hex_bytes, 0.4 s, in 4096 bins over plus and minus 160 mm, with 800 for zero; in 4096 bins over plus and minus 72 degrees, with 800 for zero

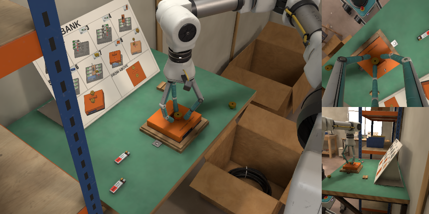R 46 671 724, 0 100 0, -95 0 30, 35, tips 0 -24 199, 22 12 200, -21 10 199. Camera 1582, 0 66 75, 100 1 0

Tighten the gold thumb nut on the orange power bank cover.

800800800800800800EB480088B8087787B08008897AE804
